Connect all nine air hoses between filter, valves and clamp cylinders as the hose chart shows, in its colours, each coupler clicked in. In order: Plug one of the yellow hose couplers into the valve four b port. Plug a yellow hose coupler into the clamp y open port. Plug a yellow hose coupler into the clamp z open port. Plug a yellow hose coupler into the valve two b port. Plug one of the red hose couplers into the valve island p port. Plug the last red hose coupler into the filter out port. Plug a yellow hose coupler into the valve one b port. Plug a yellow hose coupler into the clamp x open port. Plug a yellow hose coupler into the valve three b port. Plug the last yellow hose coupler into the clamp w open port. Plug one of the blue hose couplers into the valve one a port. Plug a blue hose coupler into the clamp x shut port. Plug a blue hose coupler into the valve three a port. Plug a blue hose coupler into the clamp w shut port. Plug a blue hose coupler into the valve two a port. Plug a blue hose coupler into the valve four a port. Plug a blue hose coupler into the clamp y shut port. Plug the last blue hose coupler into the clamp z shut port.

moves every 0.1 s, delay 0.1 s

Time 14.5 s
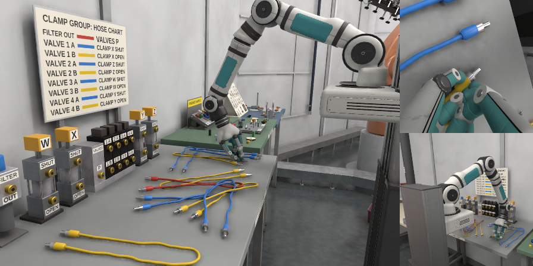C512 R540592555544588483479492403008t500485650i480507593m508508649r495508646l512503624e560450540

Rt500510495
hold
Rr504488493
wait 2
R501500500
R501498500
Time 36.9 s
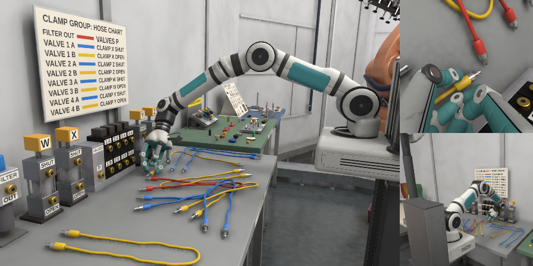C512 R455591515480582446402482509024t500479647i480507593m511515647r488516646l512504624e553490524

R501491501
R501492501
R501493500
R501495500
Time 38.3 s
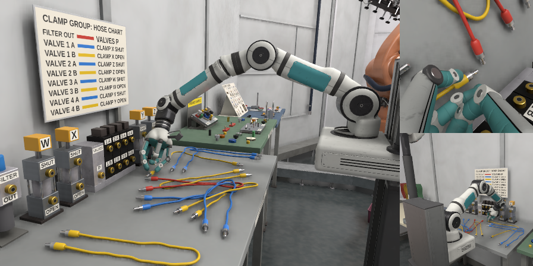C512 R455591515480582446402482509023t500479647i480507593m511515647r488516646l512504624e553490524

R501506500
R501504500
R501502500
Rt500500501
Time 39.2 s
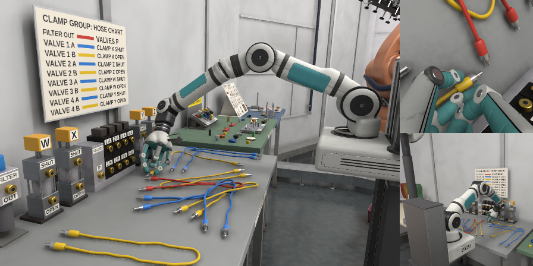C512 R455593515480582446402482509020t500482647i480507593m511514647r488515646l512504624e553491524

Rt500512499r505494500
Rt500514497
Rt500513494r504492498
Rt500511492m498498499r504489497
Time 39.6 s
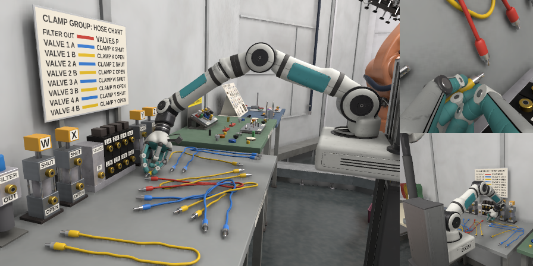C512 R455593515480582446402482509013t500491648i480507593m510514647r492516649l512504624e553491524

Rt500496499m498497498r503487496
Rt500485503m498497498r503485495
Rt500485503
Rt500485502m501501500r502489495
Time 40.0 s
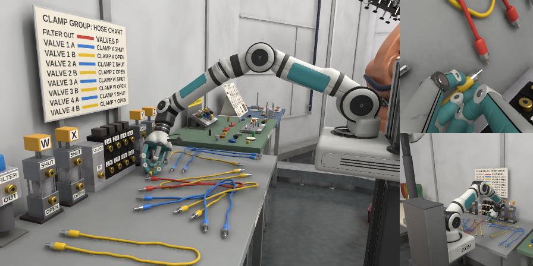C512 R454592515480582446402482509012t500482648i480507593m508511645r493508648l512504624e553491524

R503502500t500491500m501502501r503491496
Rt500502497r503492496
Rt500515492
Rt500527486
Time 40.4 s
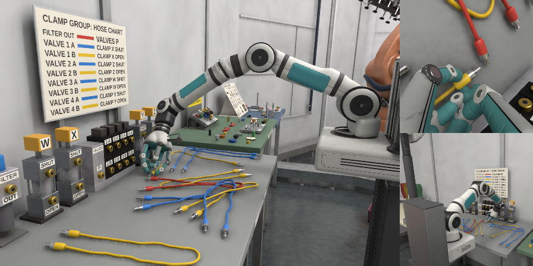C512 R455593515480582446402482509013t500479646i480507593m509513646r493504647l512504624e553491524

Rt500527485
Rt500527485
Rt500526483
Rt500522485
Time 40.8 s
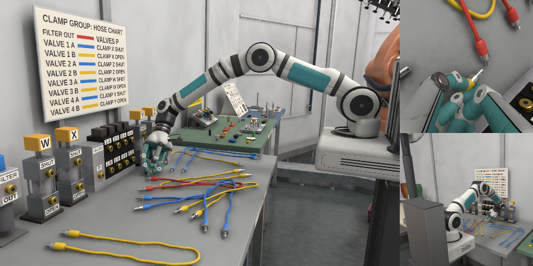C512 R455593515480582446402482509011t500493643i480507593m509514647r494516650l512504624e553491524

Rt500516489m501498500
Rt500509493m501495499
Rt500486503m505499498r500492497
Rt500485503m508503499r488502500
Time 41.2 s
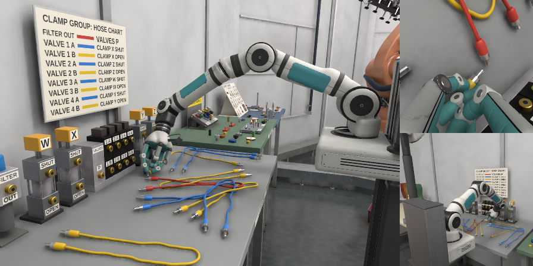C512 R454593515480582446402481509012t500492643i480507593m511513647r494516650l512504624e553491524

Rt500486503m507505500r487501501
Rt500486502m501503501r487501500
Rt500492500m497501501r487501500
Rt500499498m496499500r488502500
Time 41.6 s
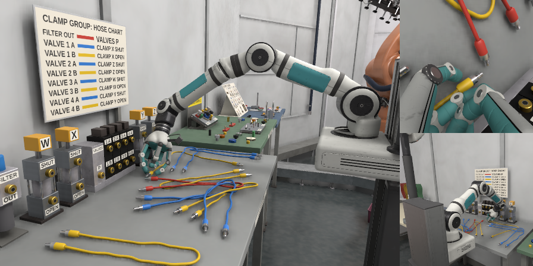C512 R454593515480582446402481509028t500475646i480507593m515517647r489514647l512504624e553491524

Rt500502497m497499500r491506501
Rt500505496r492511504
Rt500502500r494515506
Rt500500502r499513505
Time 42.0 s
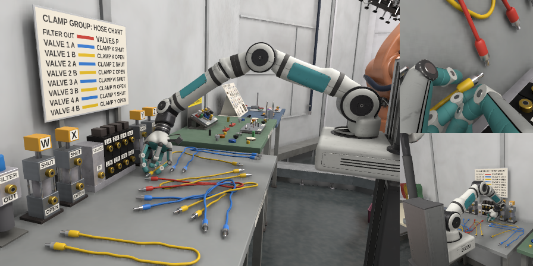C512 R455593515480582446402482509027t500479643i480507593m512516647r488519647l512504624e553491524

Rr501509504
Rr501503503
Rr500496502
Rt500499501r499494500
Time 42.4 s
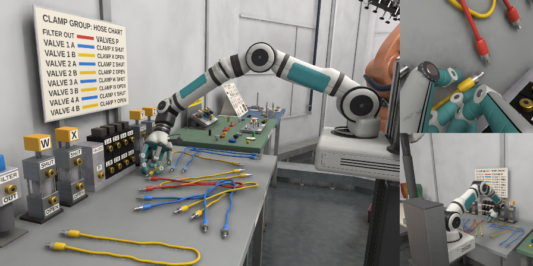C512 R455593515480582446402482509030t500478645i480507593m512516647r492525651l512504624e553491524

R502499499t500500501r499493499
R502498499r499495499
Rr499497499
R501498501t500498501r499497499
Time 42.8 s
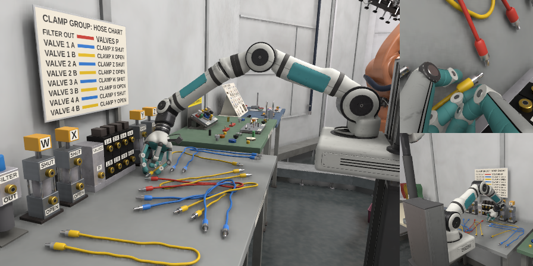C512 R455593515480582446402482509026t500478646i480507593m512516647r491519650l512504624e553491524

Rt500497502
Rt500498501
Rt500498501
R502499500t500497501
hold
Rt500496501
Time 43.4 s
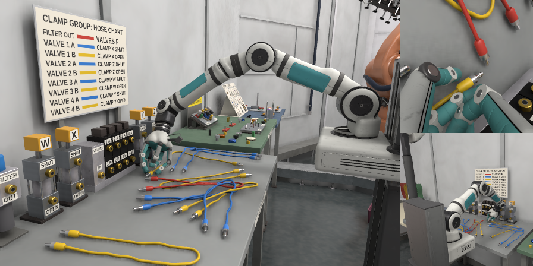C512 R455592515480582446402482509027t500475647i480507593m512516647r490517649l512504624e553491524

hold
R500500500
Rt500498500
R499501500t500499500
Rt500501500
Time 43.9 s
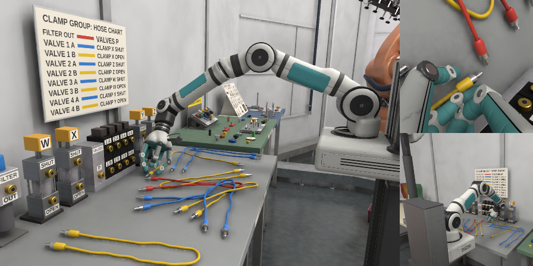C512 R454592515480582446402482509028t500473647i480507593m512516647r490517649l512504624e553491524

Rt500503500
Rt500504500
Rt500504500
hold
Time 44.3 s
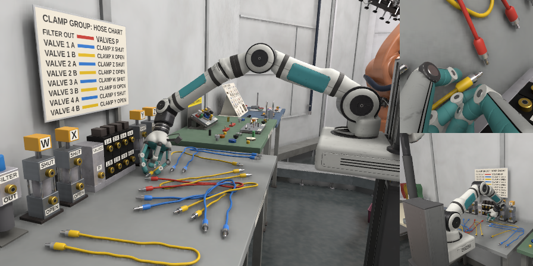C512 R454593515480582446402482509025t500478646i480507593m512516647r490517649l512504624e552492524

Rt500502501r498496500
Rt500502501
Rt500502501r498496500
Rt500502501
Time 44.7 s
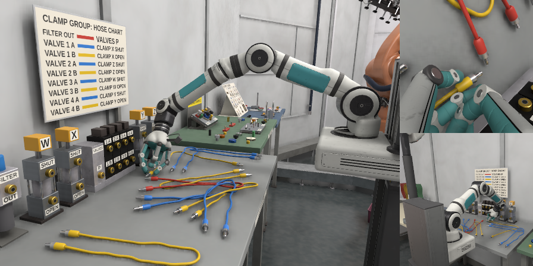C512 R454593515480582446402482509022t500481647i480507593m512516647r490514649l512504624e552492524

Rt500502501
Rt500502501
Rt500502501
hold
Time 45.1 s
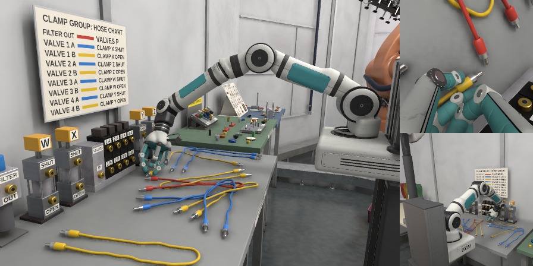C512 R454593515480582446402482509019t500484648i480507593m512516647r490513648l512504624e552492524

hold
hold
hold
hold
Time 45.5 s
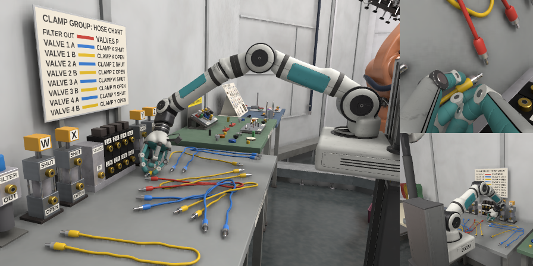C512 R454593515480582446402482509019t500485648i480507593m512516647r490513648l512504624e552492524

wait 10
R501498500
R501497500
R501494500t500507497
R501492501
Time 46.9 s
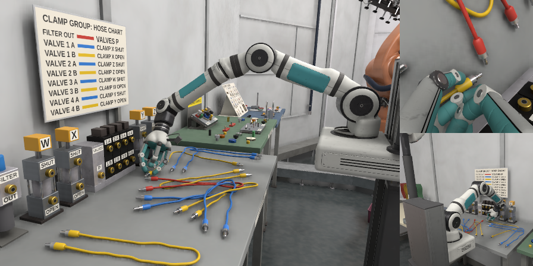C512 R454592515480582446402482509019t500485649i480507593m512516647r489513649l512504624e553491524

R501491501
R501491500t500503498
R502492500
R502492500
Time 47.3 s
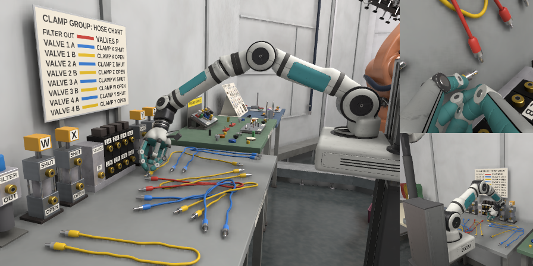C512 R454589515480582446402482509014t500492645i480507593m512516647r489512649l512504624e554489524

R501493501t500501499
R501495501t500501499
Rt500501499
R502498500t500501499
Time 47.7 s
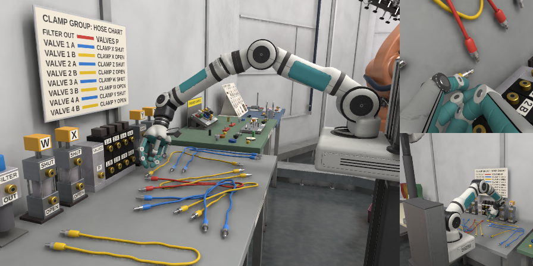C512 R454587515480582446402482509013t500493644i480507593m512516647r489512649l512504624e554489524

Rt500501499
Rt500501499
Rt500496501r500503500
hold
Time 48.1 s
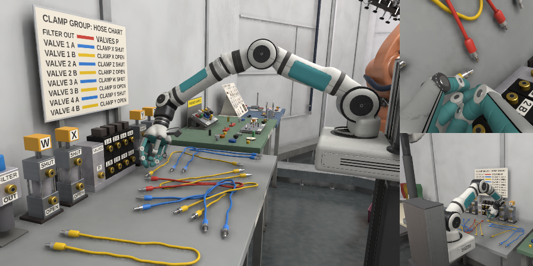C512 R454587515480582446402482509013t500494643i480507593m512516647r489513649l512504624e554488524

Rt500496501
Rt500496501r499502500
Rt500496501r499502500
Rt500496501r499502500
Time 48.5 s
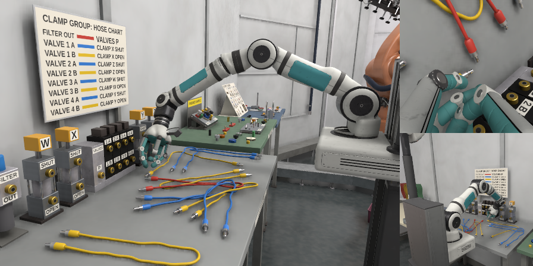C512 R454587515480582446402482509018t500489644i480507593m512516647r489515648l512504624e554488524

Rt500496501r499502500
Rt500496501r499502500
Rt500496501r498502500
Rt500496501
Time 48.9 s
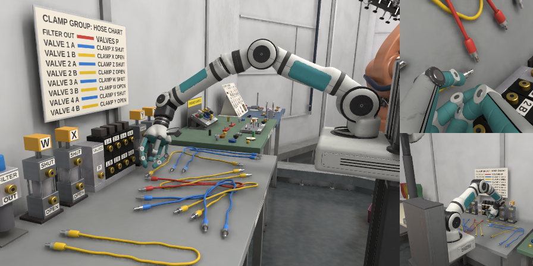C512 R454587515480582446402482509023t500484645i480507593m512516647r487518648l512504624e554488524

Rt500496501r498502500
Rt500496501r499501500
Rt500496500r500501499
hold
R501500501t500497500
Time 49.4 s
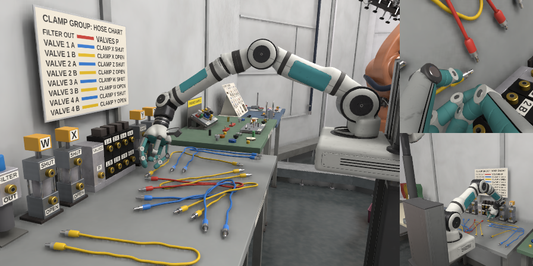C512 R454587515480582446402482509028t500477646i480507593m512516647r486519648l512504624e554488524

R501502501t500499500r501499499
R501505500
R501507500
R501507500
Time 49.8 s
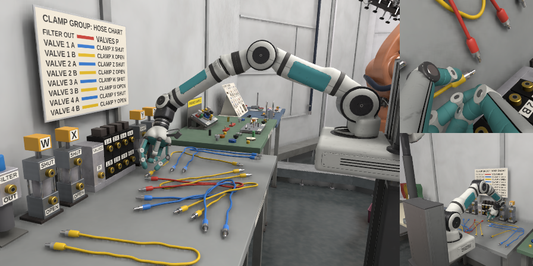C512 R454589515480582446402482509029t500476646i480507593m512516647r487519647l512504624e554489524

R502507500
R502506500
R501503500
hold
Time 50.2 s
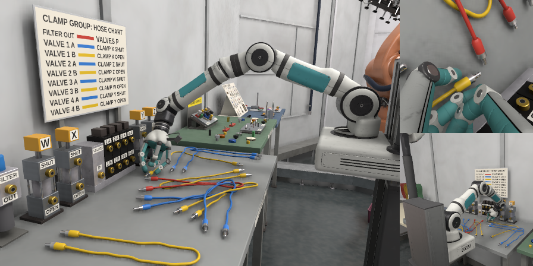C512 R454592515480582446402482509029t500476646i480507593m512516647r487519647l512504624e553491524

R501499501
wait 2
Rt500501501r501499500
hold
Rr501499500
Rt500501501r501499500
Rr501499500
Rt500501501r501499500
Rt500501501r501499500
Rr501499500
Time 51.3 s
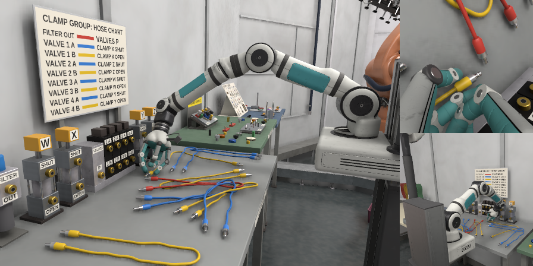C512 R454592515480582446402482509025t500478649i480507593m512516647r489516647l512504624e553491524

Rt500501501r501499500
Rr500498500
Rt500501501r500498500
Rr501499500
Rt500501501r501499500
Rt500501500r501499500
Rt500502500
Rt500504499r501499500
Rt500505498r501499500
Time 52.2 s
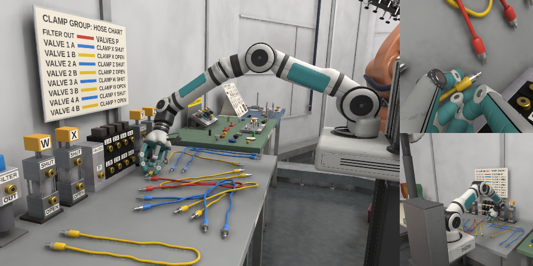C512 R454592515480582446402482509022t500481650i480507593m512516647r490514647l512504624e553491524

Rt500505498r501499500
R502497500t500505498r501499500
R502496500r501499500
R501495500t500505498r501499500
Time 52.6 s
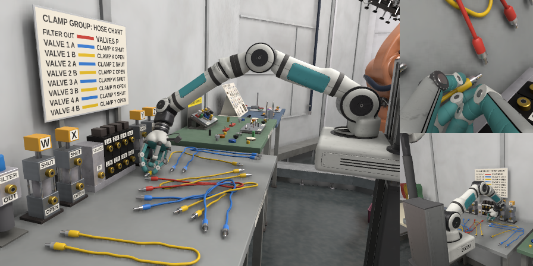C512 R454592515480582446402482509016t500487648i480507593m512516647r491513647l512504624e553491524

R501495501r501499500
Rt500502499r501499500
Rr501499500
R502499500r501499500
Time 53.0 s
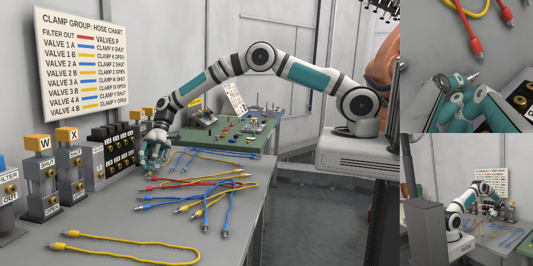C512 R454590515480582446402482509013t500491646i480507593m512516647r492512647l512504624e553490524

Rr501499500
Rr501499500
Rr501499500
Rr501499500
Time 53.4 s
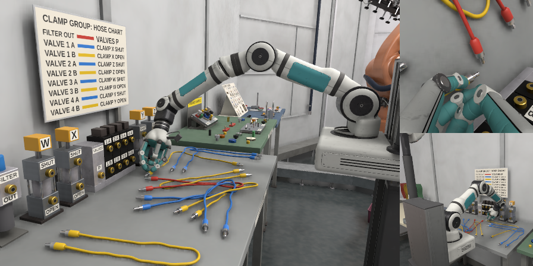C512 R454590515480582446402482509012t500491646i480507593m512516647r493511647l512504624e553490524

Rr500498500
Rt500501499r501498500
R501498500
R501497500t500501499
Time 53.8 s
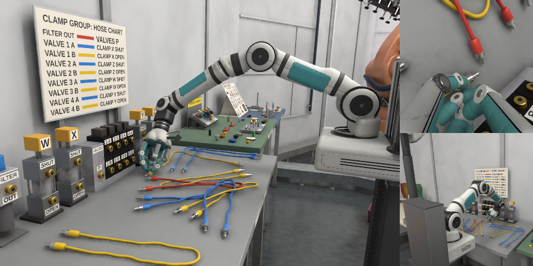C512 R454590515480582446402482509011t500491646i480507593m512516647r493509647l512504624e553490524

hold
hold
hold
Rt500494500r495507501
hold
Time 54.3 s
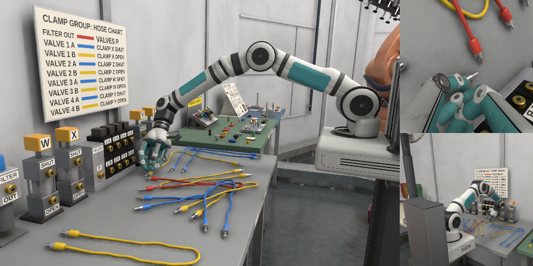C512 R454590515480582446402482509010t500492645i480507593m512516647r494509647l512504624e553490524

hold
Rr495507500
Rr495506500
Rr497504499
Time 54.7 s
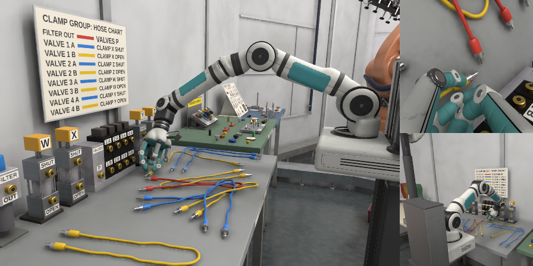C512 R454590515480582446402482509020t500486645i480507593m512516647r488516648l512504624e553490524

hold
hold
Rt500499501
Rt500498501
Rt500498502
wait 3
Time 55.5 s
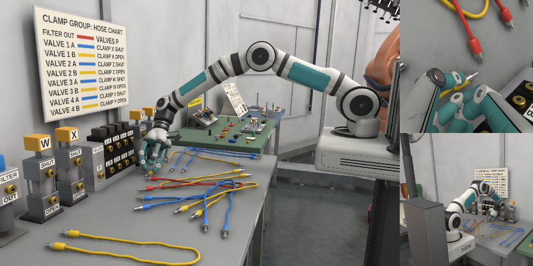C512 R454590515480582446402482509024t500484647i480507593m512516647r486519647l512504624e553490524

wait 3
R502501500
R503502500
R503503501
R502503502
R502503501
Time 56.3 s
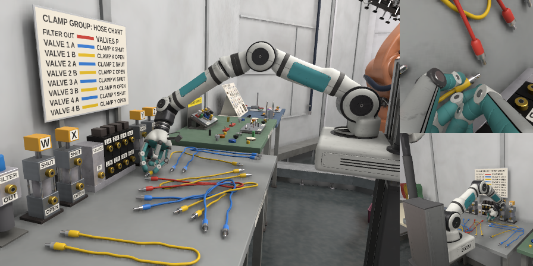C512 R454592515480582446402482509024t500484647i480507593m512516647r486519647l512504624e553491524

R501501500
hold
hold
hold
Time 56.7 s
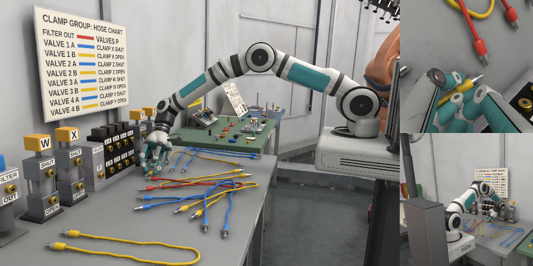C512 R454593515480582446402482509024t500484647i480507593m512516647r486519647l512504624e553491524

Rr505493500
hold
Rr505493500
Rr505493500
Rr505493499
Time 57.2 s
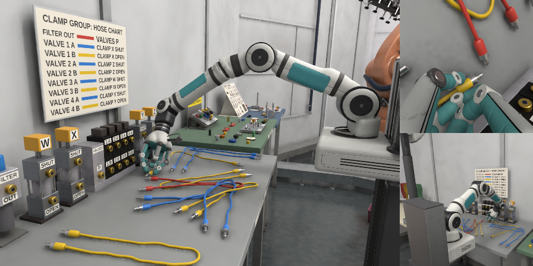C512 R454593515480582446402482509018t500484647i480507593m512516647r491512647l512504624e553491524

Rr505493498
Rt500501498r507490496
Rt500504496r508490495
Rt500504496r508488493
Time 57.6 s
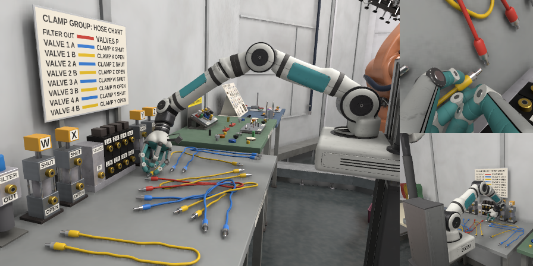C512 R454593515480582446402482509015t500482647i480507593m512516647r496507647l512504624e553491524

Rt500506495r508487490
Rt500510494r504488492
Rt500514492r501490494
hold
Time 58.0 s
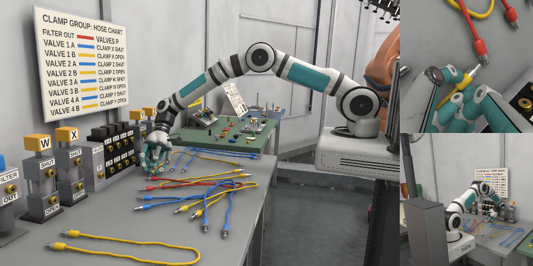C512 R454593515480582446402482509014t500481646i480507593m512516647r499506646l512504624e553491524

hold
hold
hold
hold
